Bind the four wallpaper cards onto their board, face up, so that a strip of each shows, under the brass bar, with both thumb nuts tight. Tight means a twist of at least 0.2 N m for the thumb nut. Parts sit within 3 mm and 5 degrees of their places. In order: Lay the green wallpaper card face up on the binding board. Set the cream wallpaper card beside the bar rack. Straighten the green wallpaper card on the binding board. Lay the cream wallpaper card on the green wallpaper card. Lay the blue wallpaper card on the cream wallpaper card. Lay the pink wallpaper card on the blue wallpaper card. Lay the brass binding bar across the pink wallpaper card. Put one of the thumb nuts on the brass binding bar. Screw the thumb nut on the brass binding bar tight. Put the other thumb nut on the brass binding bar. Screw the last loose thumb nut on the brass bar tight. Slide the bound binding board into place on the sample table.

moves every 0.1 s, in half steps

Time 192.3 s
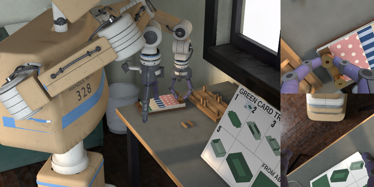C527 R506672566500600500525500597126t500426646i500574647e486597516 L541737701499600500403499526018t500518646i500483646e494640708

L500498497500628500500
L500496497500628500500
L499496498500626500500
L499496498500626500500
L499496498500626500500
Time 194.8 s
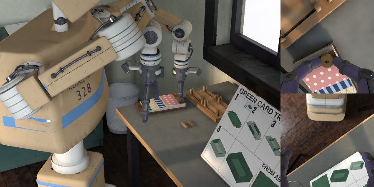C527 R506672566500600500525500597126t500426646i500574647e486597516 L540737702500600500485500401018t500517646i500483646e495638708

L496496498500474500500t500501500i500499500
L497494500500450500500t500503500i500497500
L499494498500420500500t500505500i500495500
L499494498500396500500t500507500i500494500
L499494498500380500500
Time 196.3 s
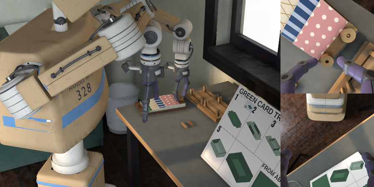C527 R506672566500600500525500597126t500426646i500574647e486597516 L540737700500600500556500583035t500526646i500475647e495640708

L497496500500376500500
L497496500500376500500
L497496500500378500500
L497496497500380500500
L497496497500378500500
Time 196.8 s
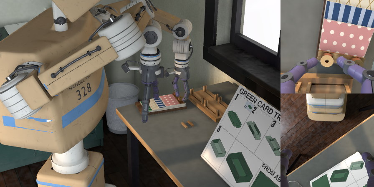C527 R506672566500600500525500597126t500426646i500574647e486597516 L541737701499600500443500582035t500526646i500475647e494640708

L499498498500380500500
L497498500500378500500
L497496500500380500500
L496496498500378500500
L497496497500378500500
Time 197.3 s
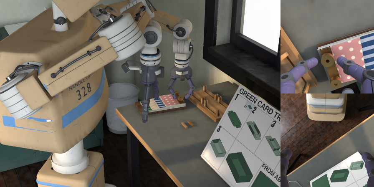C527 R506672566500600500525500597126t500426646i500574647e486597516 L541737702499600500401499488035t500526646i500475647e494641708

L497496497500380500500
L499496498500378500500
L497496500500384500500
L496496498502426499500
L496496498502472499500
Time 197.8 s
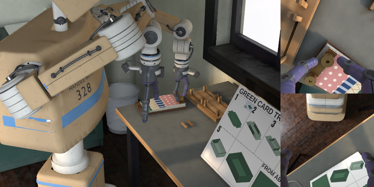C527 R506672566500600500525500597126t500426646i500574647e486597516 L541737702500600499445500416035t500526646i500475647e494641708

hold
hold
L499500498500504500500t500495500i500505500
L499502498500506500500
Lt500495500i500505500
Lt500495500i500505500
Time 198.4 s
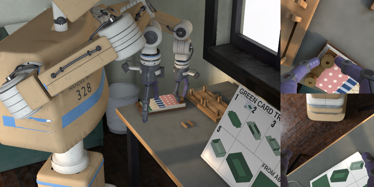C527 R506672566500600500525500597126t500426646i500574647e486597516 L541738702500600499443499418026t500521646i500479647e494642708

Lt500495500i500505500
Lt500501500i500505500
Lt500497499i500503499
Lt500493498i500508497
L499496498500504500500t500489496i500513495
L497496500500528500500t500489496i500513495
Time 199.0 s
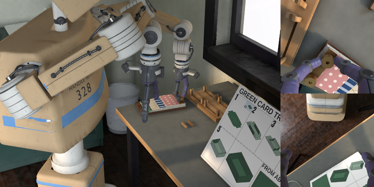C527 R506672566500600500525500597126t500426646i500574647e486597516 L541738702500600499442499418020t500519646i500483646e494642708

L497496500500556500500t500488496i500514495
L497496500499584498500
L499496498499606498500
L499496498500616500500
L499496498502620499500
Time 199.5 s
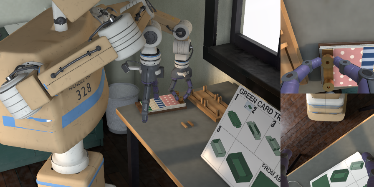C527 R506672566500600500525500597126t500426646i500574647e486597516 L541738701499600499402499482019t500518646i500483646e494642708

L499496498502620499500
L499496498500620500500
L499496498500618500500
L497496497500618500500
L497496497500620500500
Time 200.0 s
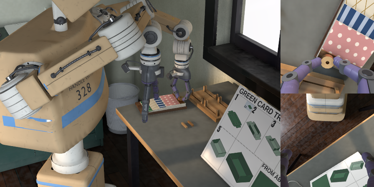C527 R506672566500600500525500597126t500426646i500574647e486597516 L541738701499600500436499577019t500518646i500483646e494641708

L497496497500620500500
L497496497500622500500
L497496497499620498500
L499496498499622498500e506494498
L499496498502620499500
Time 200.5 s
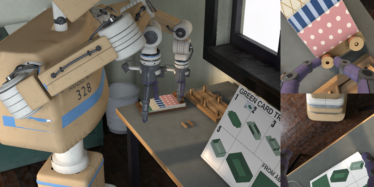C527 R506672566500600500525500597126t500426646i500574647e486597516 L541738700500600500537500593019t500518646i500483646e494641708

L497496497502620499500
L497496497500620500500
L497496497500620500500
L497496497500622500500
L496496498500620500500
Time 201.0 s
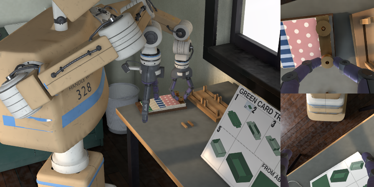C527 R506672566500600500525500597126t500426646i500574647e486597516 L540738700500600500599500512019t500518646i500483647e495640708

L496496498500620500500
L496496498500622497500
L497496500499618498500
L497496500500618500500
L496496498500618500500
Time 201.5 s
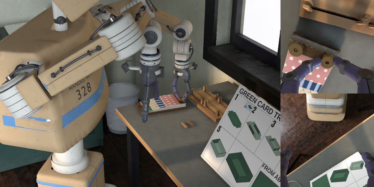C527 R506672566500600500525500597126t500426646i500574647e486597516 L540738701500600499558499419019t500518646i500483647e495640708

L496496498502620499500
L497496500500614500500
L497496500500572500500
hold
hold
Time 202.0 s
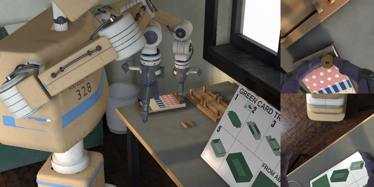C527 R506672566500600500525500597126t500426646i500574647e486597516 L540738702500600499487499401019t500518646i500483647e495640708

hold
Lt500495498i500507497
L496496501500494500500t500499500i500501500
L494496500500476500500t500502500i500498500
L496494498500450500500t500504500i500496500
L497494500500418500500t500506500i500492500
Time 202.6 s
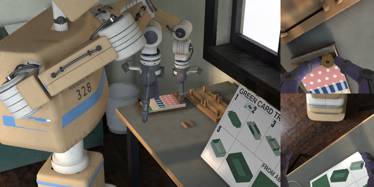C527 R506672566500600500525500597126t500426646i500574647e486597516 L540738702500600499504499400024t500521646i500481647e495640708

L500494497500392500500t500506500
L500494497500380500500t500503500i500496500
L503496497500376500500
L502496499502376499500
L499496498500378500500
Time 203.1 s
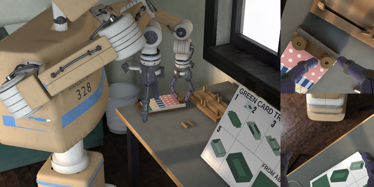C527 R506672566500600500525500597126t500426646i500574647e486597516 L540737701501600499582499443035t500526646i500475647e495641708

L499496498500376500500
L499496498500374500500
L496496498500378500500
L496496498500376500500
L497496497500376500500
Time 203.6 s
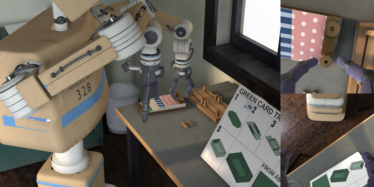C527 R506672566500600500525500597126t500426646i500574647e486597516 L541737700501600500582499557035t500526646i500475647e494641708

L499496498500376500500
L497496500500378500500
L496498498500378500500e506500498
L496498498500376500500
L499496498500374500500
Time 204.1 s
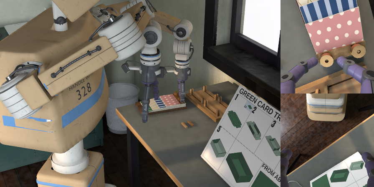C527 R506672566500600500525500597126t500426646i500574647e486597516 L542737700500600501486499599035t500526646i500475647e494642708

L497496500500374500500
L497496500500378500500
L497496497500378500500
L497496497500376500500
L497496497499376498500
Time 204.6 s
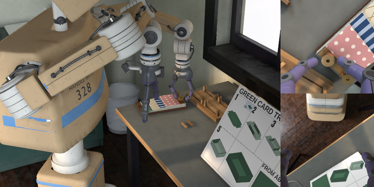C527 R506672566500600500525500597126t500426646i500574647e486597516 L542737701499600500405499531035t500526646i500475647e494643708

L496496498499376498500
L496496498500376500500
L497496500500376500500
L497498497500378500500
L497498497500384500500
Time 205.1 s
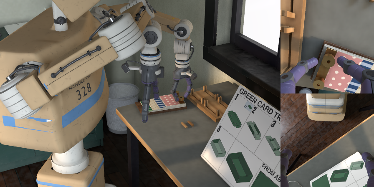C527 R506672566500600500525500597126t500426646i500574647e486597516 L541737702500600499430499429035t500526646i500475647e494644708

L497496497500426500500
hold
hold
hold
L496498498t500494500i500505500
hold
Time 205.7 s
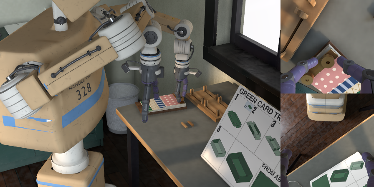C527 R506672566500600500525500597126t500426646i500574647e486597516 L541737702500600499456499410033t500525646i500476647e494644708

L496498498t500494500i500505500
Lt500494500i500505500
Lt500494500i500505500
Lt500499499i500505500
Lt500496498i500503499
L499498498t500492497i500508497
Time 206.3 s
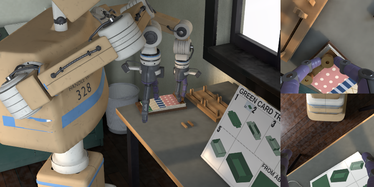C527 R506672566500600500525500597126t500426646i500574647e486597516 L541737702500600499456499410021t500519647i500482647e494644708

L499498498500504500500t500488496i500513495e507496496
L499496498502526499500t500487495i500514494
L499496498502556499500t500488496
L497496500500588500500
L497496500500608500500
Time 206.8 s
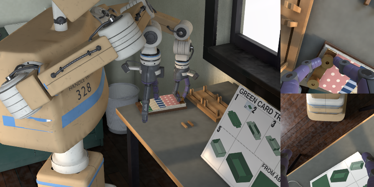C527 R506672566500600500525500597126t500426646i500574647e486597516 L541738702500600499427499432019t500518646i500483646e494643708

L499496498500618500500
L499496498500624500500
L499496498500624500500
L499496498499624498500
L499496498500622500500
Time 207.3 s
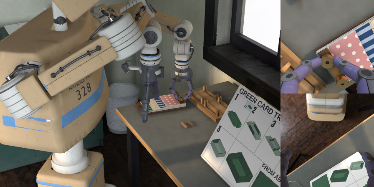C527 R506672566500600500525500597126t500426646i500574647e486597516 L542738701499600500403499522018t500518646i500483646e494643708

L499496498500622500500
L499496498500624500500
L497496497499622498500
L497496497502622499500
L499494496502624499500
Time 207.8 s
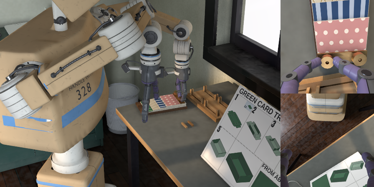C527 R506672566500600500525500597126t500426646i500574647e486597516 L541738700500600501485499599018t500518646i500483646e494642708

L499494496500622500500
L497496497500624500500
L497496500500622500500e506494498
L497496500500622500500
L497496500500624500500
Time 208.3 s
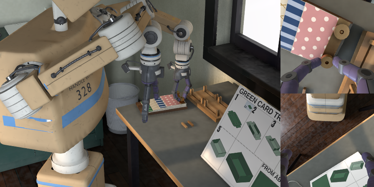C527 R506672566500600500525500597126t500426646i500574647e486597516 L541738700500600500581500558018t500517646i500482646e495641708

L496496498500622500500
L496496498500620500500
L497496500502622499500
L496496501502624499500
L496496501500622500500
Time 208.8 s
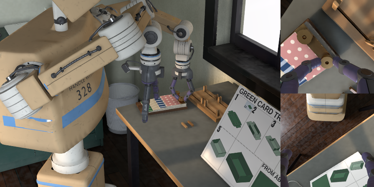C527 R506672566500600500525500597126t500426646i500574647e486597516 L541738701501600500590499456018t500517646i500482646e495641708

L497496500500624500500
L497496497500622500500
L497496500500620500500
L497496500500614500500
L497496500500576500500
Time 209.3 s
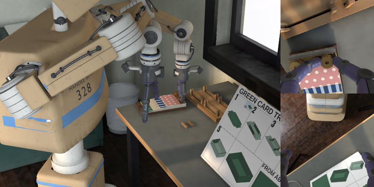C527 R506672566500600500525500597126t500426646i500574647e486597516 L541738701500600499513499401018t500517646i500482646e495641708

hold
hold
hold
Lt500495498i500508498
L497496500502496499500t500499500i500501500
L497496500502476499500t500502500i500498500
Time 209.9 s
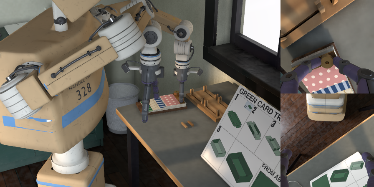C527 R506672566500600500525500597126t500426646i500574647e486597516 L541738702500600499491499400020t500518647i500482647e495641708

L497494500500450500500t500504500i500496500
L499494498499418498500t500508500i500492500
L497496497499394498500t500508499i500494500e504498499
L496496498500382500500t500504499i500497500
L499496498500380500500
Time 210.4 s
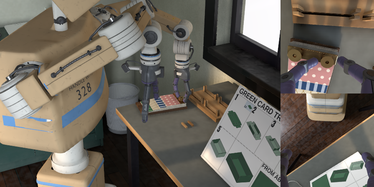C527 R506672566500600500525500597126t500426646i500574647e486597516 L540738701501600499561499420036t500527646i500475647e495640708

L497498500500378500500t500499500
L497498500500380500500
L497496497500380500500
L497496497500382500500
L497496497500380500500
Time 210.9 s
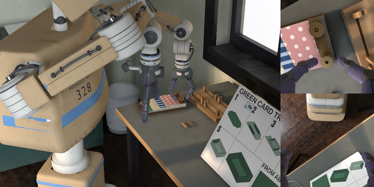C527 R506672566500600500525500597126t500426646i500574647e486597516 L541738700501600500599499516035t500526646i500475647e495641708

L496496498500380500500
L497496500500380500500
L497496500500378500500
L496496498500380500500
L497494497500380500500
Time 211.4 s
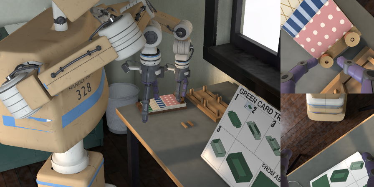C527 R506672566500600500525500597126t500426646i500574647e486597516 L541738700500600501543499591035t500526646i500475647e494642708

L496494498500380500500
L497496497500378500500e506500498
L496498498500378500500e506498498
L499496498499378498500
L497496500499380498500
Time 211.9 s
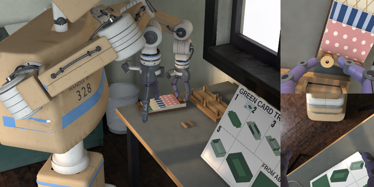C527 R506672566500600500525500597126t500426646i500574647e486597516 L542737701500600500433499574035t500526646i500475647e494642708

L497496500500380500500
L499496498500380500500
L497496497500378500500
L496496498500380500500
L497496500499380498500
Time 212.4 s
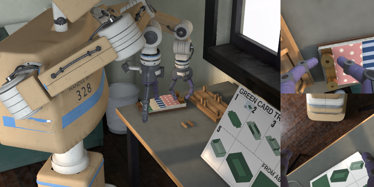C527 R506672566500600500525500597126t500426646i500574647e486597516 L542737701499600500401499485035t500526646i500475647e494643708

L497498500499382498500
L497498500500388500500
L497496497500428500500
L497496497500472500500
L496496498500494500500
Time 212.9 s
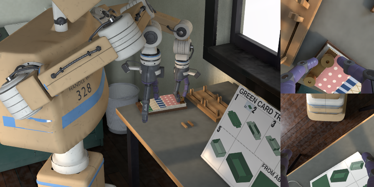C527 R506672566500600500525500597126t500426646i500574647e486597516 L541737702500600499446499416035t500526646i500475647e494643708

hold
hold
L499498498t500495500i500505500
L499500498
Lt500495500i500505500
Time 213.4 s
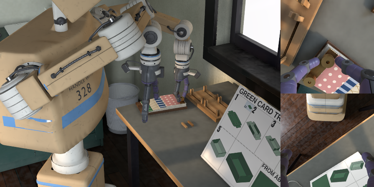C527 R506672566500600500525500597126t500426646i500574647e486597516 L541738702500600499446499416027t500522646i500479647e494644708

Lt500495500i500505500
Lt500495500i500505500
L499496498t500501500i500505500
Lt500498499i500502499
Lt500494498i500507497
Lt500489496i500512495
Lt500488496i500513495
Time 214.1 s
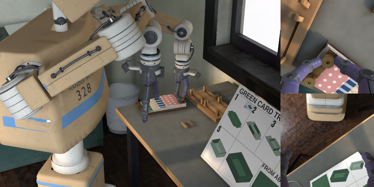C527 R506672566500600500525500597126t500426646i500574647e486597516 L541738702500600499446499416019t500519646i500483646e494644708

L499496498500516500500i500513495
L499496498500542500500
L499494498502570499500
L499496498502598499500
L499496498500612500500
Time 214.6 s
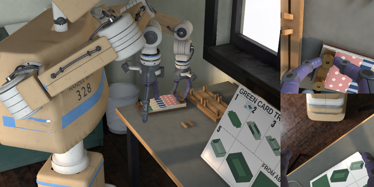C527 R506672566500600500525500597126t500426646i500574647e486597516 L542738702500600500420500440018t500518646i500483646e494644708

L499496496500620500500
L499496496500620500500
L499496496500620500500
L499496496500620500500e507494496
L499496496500620500500
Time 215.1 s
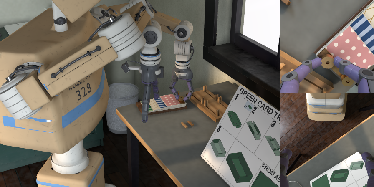C527 R506672566500600500525500597126t500426646i500574647e486597516 L542738701499600500414499551018t500518646i500484646e495643708

L499496496500620500500
L497496497500622500500
L497494497500620500500
L496496495500620500500
L495496497500618500500
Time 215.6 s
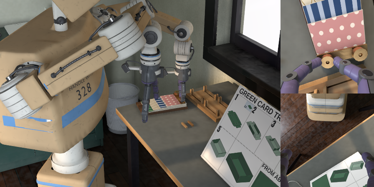C527 R506672566500600500525500597126t500426646i500574647e486597516 L542738700500600501492499600018t500518646i500484646e495642708

L496496498500622500500
L494496500500622500500
L494496500500618500500
L494496500500618500500
L494496500500620500500
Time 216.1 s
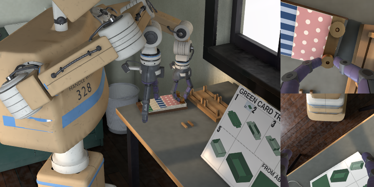C527 R506672566500600500525500597126t500426646i500574647e486597516 L541738700500600500589500545018t500518646i500484646e495642708

L494496500500620500500
L494496500502620499500
L496496501502618499500
L496496501500618500500e506494498
L496496501500620500500e507494496
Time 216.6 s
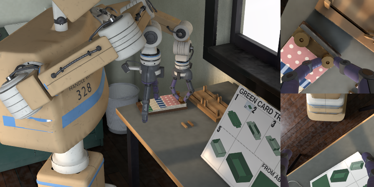C527 R506672566500600500525500597126t500426646i500574647e486597516 L540738701501600500583499444018t500518646i500484646e495641708

L496496501500620500500
L496496501500618500500
L497496500500622500500
L497496500502594499500
L496496501502552499500
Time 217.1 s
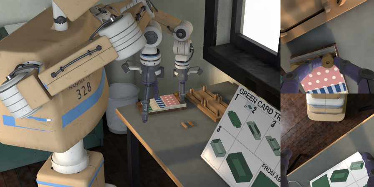C527 R506672566500600500525500597126t500426646i500574647e487596516 L541738701500600499496499400018t500518646i500484646e495640708

hold
hold
L497496500
L497496500500498500500t500495498i500506498
Lt500499500i500501500
L497494500500484500500t500502500i500498500
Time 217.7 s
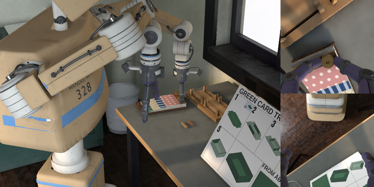C527 R506672566500600500525500597126t500426646i500574647e487596516 L541738702501600499490499401020t500519646i500483646e495640708

L499494498500464500500t500504500i500496500
L499496498500434500500t500506500i500493500
L500496497500404500500t500506499
L500494497500384500500t500503500
L499494496500378500500i500498500
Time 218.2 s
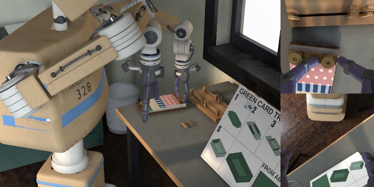C527 R506672566500600500525500597126t500426646i500574647e487596516 L541738701501600499552499415034t500527646i500476646e495641708

L497496497500378500500t500499500
L497498497500378500500t500499500
L499498498500376500500
L497496500500376500500
L497496500500376500500
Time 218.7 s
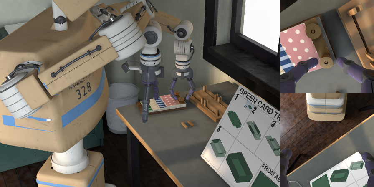C527 R506672566500600500525500597126t500426646i500574647e487596516 L541738701501600500600499496034t500526646i500475646e495642708

L499496498500378500500e506498498
L497496497500378500500
L499496498500378500500
L496496498500378500500
L496496498500378500500
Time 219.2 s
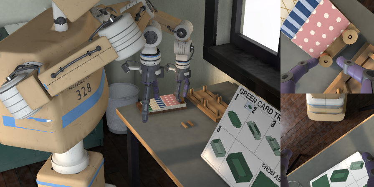C527 R506672566500600500525500597126t500426646i500574647e486597516 L542738700500600501540499592034t500526646i500475646e495642708

L496496498500376500500
L497498500500378500500
L497496500500378500500
L497496500500376500500
L497496497500378500500
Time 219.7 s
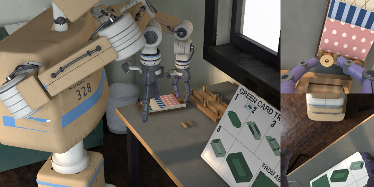C527 R506672566500600500525500597126t500426646i500574647e486597516 L542738701499600501436499577034t500526646i500475646e494643708

L497496497500378500500
L497496497500378500500
L499496498499376498500
L497498500499402498500
L497496500500450500500
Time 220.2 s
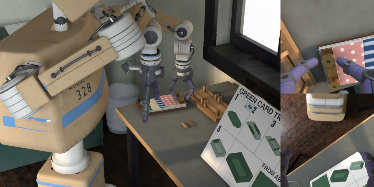C527 R506672566500600500525500597126t500426646i500574647e486597516 L542738702500600499401500484034t500526646i500475646e494644708

hold
hold
hold
L495498497500502500500t500495500i500505500
L495498497502504499500
Lt500495500
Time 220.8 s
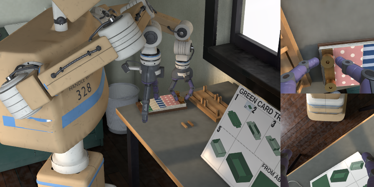C527 R506672566500600500525500597126t500426646i500574647e486597516 L542738701499600500402499479027t500522646i500478646e494644708

Lt500495500i500505500
Lt500498500
Lt500501500i500505500
Lt500496498i500504498
Lt500491497i500509496
L496498498500504500500t500488496i500513495
L497496497500528500500
